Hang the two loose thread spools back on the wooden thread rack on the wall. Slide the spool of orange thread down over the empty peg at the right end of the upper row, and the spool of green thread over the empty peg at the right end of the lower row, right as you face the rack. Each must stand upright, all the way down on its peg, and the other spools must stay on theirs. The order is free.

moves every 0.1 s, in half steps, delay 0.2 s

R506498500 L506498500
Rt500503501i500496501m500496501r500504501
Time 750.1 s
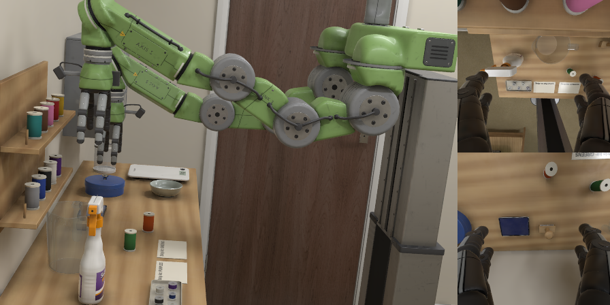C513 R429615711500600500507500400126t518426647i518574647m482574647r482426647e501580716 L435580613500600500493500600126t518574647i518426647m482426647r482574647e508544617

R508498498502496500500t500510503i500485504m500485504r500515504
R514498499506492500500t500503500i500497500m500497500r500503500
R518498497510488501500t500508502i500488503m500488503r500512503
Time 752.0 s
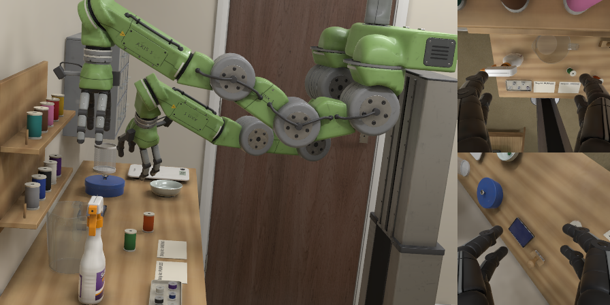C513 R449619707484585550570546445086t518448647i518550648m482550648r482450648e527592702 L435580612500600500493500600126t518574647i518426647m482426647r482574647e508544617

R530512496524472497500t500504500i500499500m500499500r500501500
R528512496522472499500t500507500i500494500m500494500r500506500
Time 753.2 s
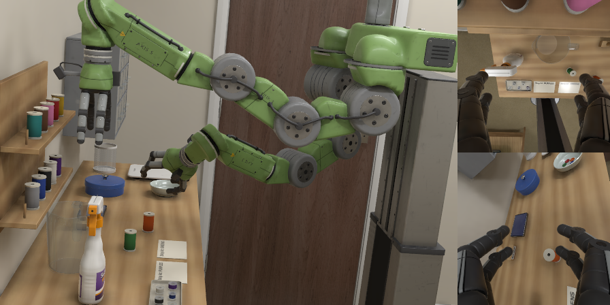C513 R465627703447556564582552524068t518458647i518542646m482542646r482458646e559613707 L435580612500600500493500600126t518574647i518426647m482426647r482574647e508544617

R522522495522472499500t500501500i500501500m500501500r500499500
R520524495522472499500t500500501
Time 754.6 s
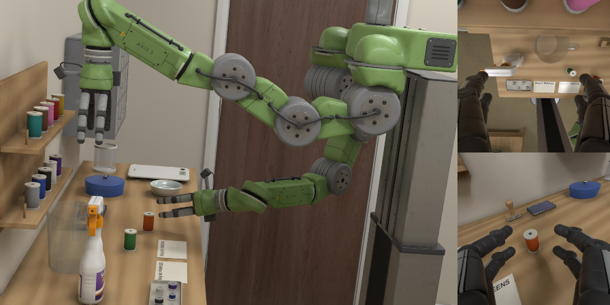C513 R473646698409528531536511593059t518462647i518538646m482538646r482462646e588622730 L435580613500600500493500600126t518574647i518426647m482426647r482574647e508544617

R500512502510486501500
R500506500506492500500
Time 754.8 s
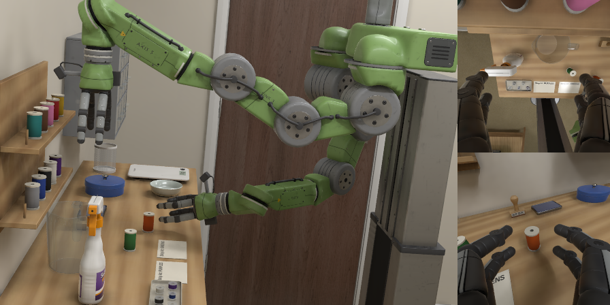C513 R472649698407527525527505596059t518462647i518538646m482538646r482462646e591622731 L435580613500600500493500600126t518574647i518426647m482426647r482574647e507544617

R500502500
Re496466496
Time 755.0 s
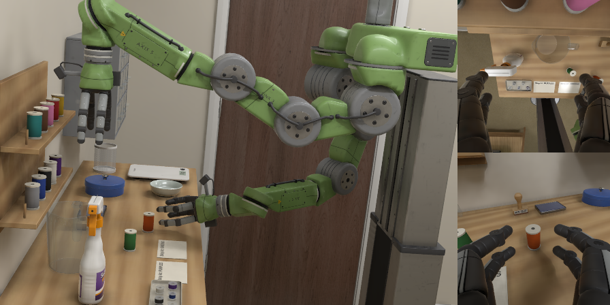C513 R472650698406526520521501598059t518462647i518538646m482538646r482462646e592622732 L435580613500600500493500600126t518574647i518426647m482426647r482574647e507544617

R502500500
hold
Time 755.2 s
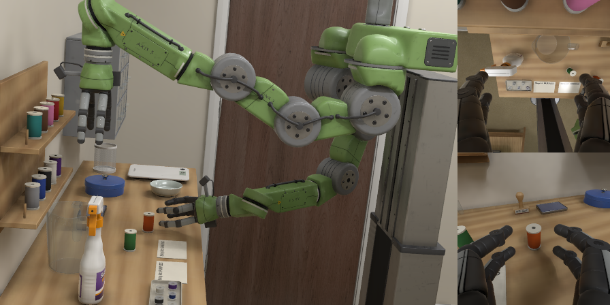C513 R472651698405525519520500598059t518462647i518538646m482538646r482462646e593622732 L435580613500600500493500600126t518574647i518426647m482426647r482574647e507544617

hold
hold
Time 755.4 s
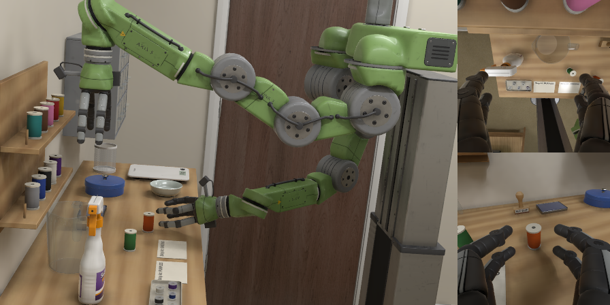C513 R472651698405526520520500598059t518462647i518538646m482538646r482462646e592620731 L435580613500600500493500600126t518574647i518426647m482426647r482574647e507544617

hold
R502496500
hold
R504498500
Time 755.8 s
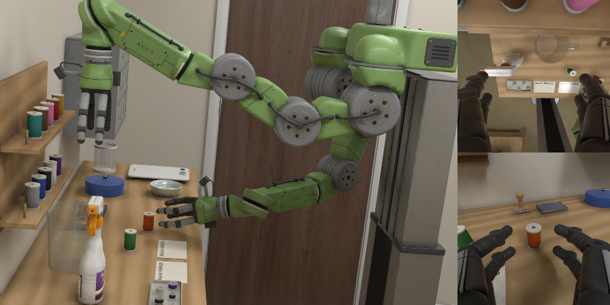C513 R472651698405525519520500598059t518462647i518538646m482538646r482462646e592620731 L435580613500600500493500600126t518574647i518426647m482426647r482574647e507544617

hold
hold
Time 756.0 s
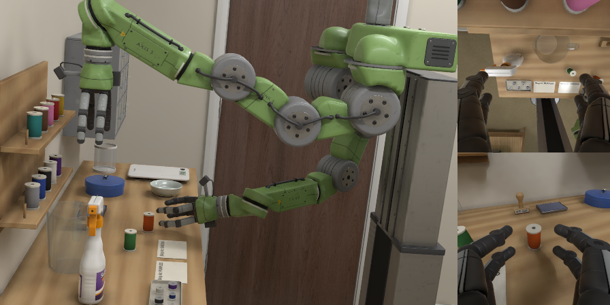C513 R472651698405525519520500598059t518462647i518538646m482538646r482462646e592620731 L435580613500600500493500600126t518574647i518426647m482426647r482574647e507544617

R500500502t500503500i500497500m500497500r500503500
R498504502t500505500i500495500m500495500r500505500
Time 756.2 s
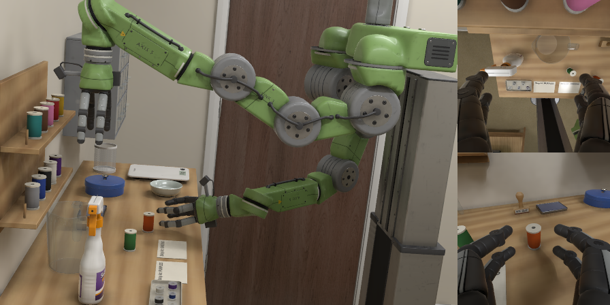C513 R472651698405525519520500598059t518462647i518538646m482538646r482462646e593620732 L435580613500600500493500600126t518574647i518426647m482426647r482574647e507544617

R492508502t500505500
R488512501t500505500i500495500m500495500r500505500
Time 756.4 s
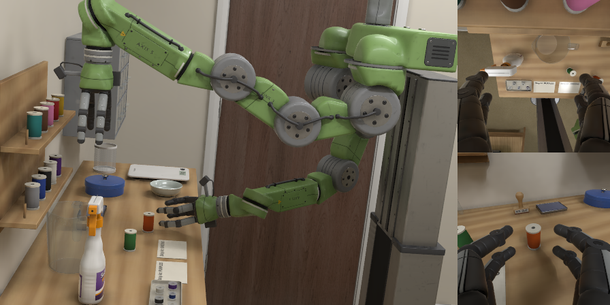C513 R472651699405525519520500598057t518464647i518536646m482536646r482464646e593620732 L435580613500600500493500600126t518574647i518426647m482426647r482574647e507544617

R484516503t500504499i500494499m500494499r500506499
R480518503t500512497i500483496m500483496r500517496
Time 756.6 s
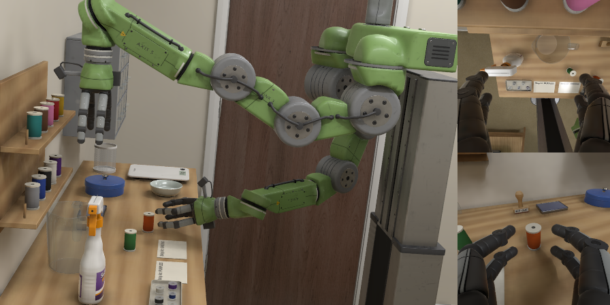C513 R470652699405525520520500598050t518467647i518533646m482533646r482467646e592621731 L435580613500600500493500600126t518574647i518426647m482426647r482574647e507544617

R480516503t500503500i500496500m500496500r500504500
R480514505t500497501i500504501m500504501r500496501
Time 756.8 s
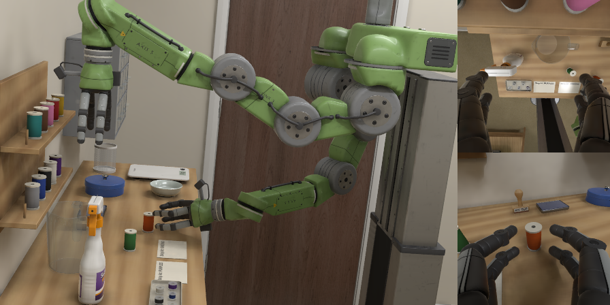C513 R468654699405525520520500598044t518470646i518529646m482529646r482470646e591621730 L435580613500600500493500600126t518574647i518426647m482426647r482574647e507544617

R482512505r500492502
R484508503i500505501m500505501
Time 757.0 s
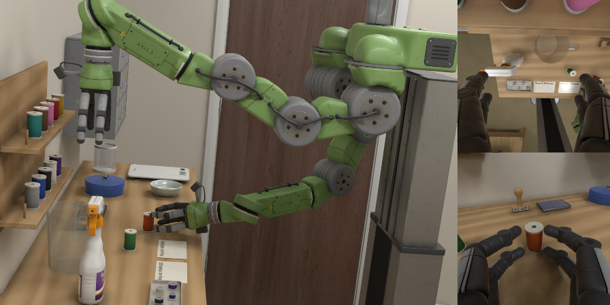C513 R466656699405525520520500598033t518474646i518524645m482524645r482476645e589622728 L435580613500600500493500600126t518574647i518426647m482426647r482574647e507544617

R488506503
R492502502
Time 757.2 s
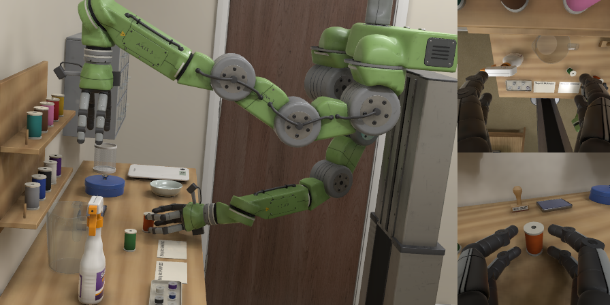C513 R463657700405525520520500598043t518470646i518529646m482529646r482471646e588623727 L435580613500600500493500600126t518574647i518426647m482426647r482574647e508544617

R496502502
R498502502
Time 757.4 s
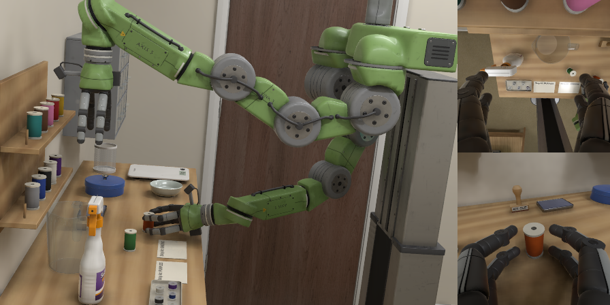C513 R462658700405525520520500598045t518470646i518530647m482530647r482470646e587624726 L435580613500600500493500600126t518574647i518426647m482426647r482574647e508544617

hold
hold
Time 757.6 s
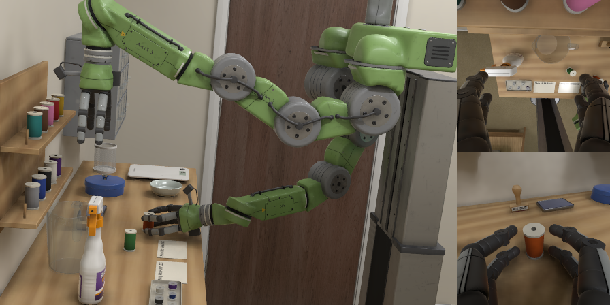C513 R461658700405525520520500598045t518469646i518530647m482530647r482470646e586624725 L435580613500600500493500600126t518574647i518426647m482426647r482574647e508544617

R500498500t500503500i500497500m500497500r500502500
Rt500505500i500495500m500495500r500505500
Ri500495500m500495500
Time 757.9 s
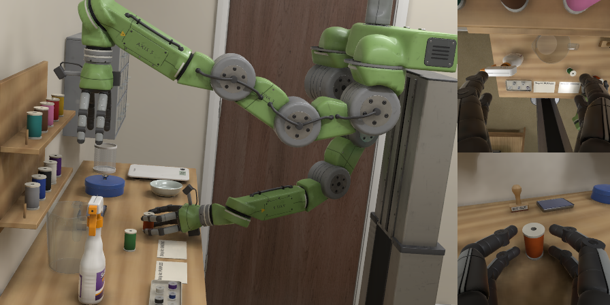C513 R461658700405525519520500598045t518470646i518530647m482530647r482470646e586624725 L435580613500600500493500600126t518574647i518426647m482426647r482574647e508544617

Rt500505500i500495500m500495500r500504500
Rt500505500i500495500m500495500r500504500
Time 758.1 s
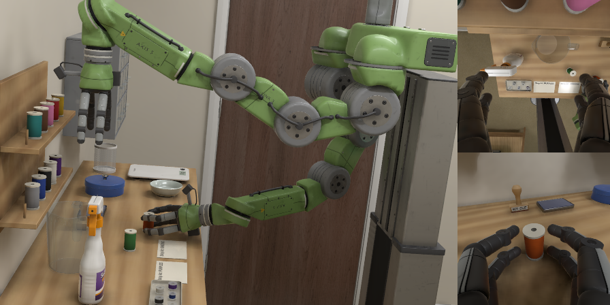C513 R461658700405525519520500598038t518473646i518527647m482527647r482473646e586624725 L435580613500600500493500600126t518574647i518426647m482426647r482574647e508544617

Rt500505500i500495500m500495500r500504500
Rt500505500i500495500m500495500r500504500
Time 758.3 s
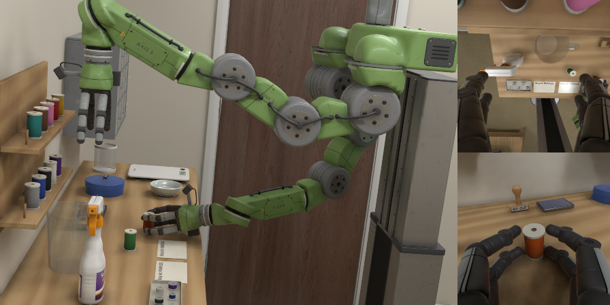C513 R461658700405525519520500598033t518476646i518524647m482524647r482475646e586624725 L435580613500600500493500600126t518574647i518426647m482426647r482574647e508544617

Rt500499500i500499500m500495500r500504500
Rt500501500i500498500m500499500r500501500
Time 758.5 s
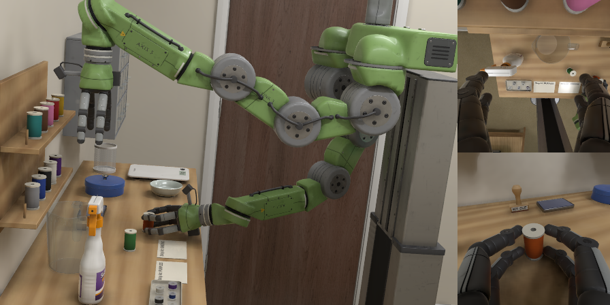C513 R461658700405525519520500598028t518478647i518522647m482522647r482477646e586624725 L435580613500600500493500600126t518574647i518426647m482426647r482574647e508544617

Rt500505498i500493498m500494498r500505498
Rt500510497i500488496m500489496r500511496
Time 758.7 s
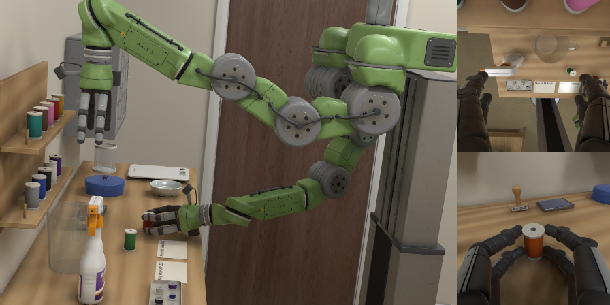C513 R461658700405525519520500598028t518478647i518522647m482521647r482478647e586624725 L435580613500600500493500600126t518574647i518426647m482426647r482574647e508544617

Rt500510497i500487496m500487496r500513496
hold
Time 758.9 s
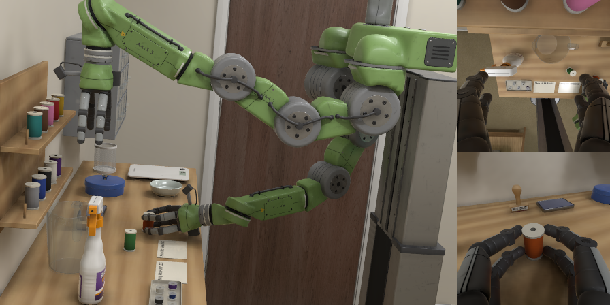C513 R461658700405525519520500598026t518479647i518521647m482521647r482478646e586624725 L435580613500600500493500600126t518574647i518426647m482426647r482574647e508544617

Ri500487496m500488496r500511497
R502498502
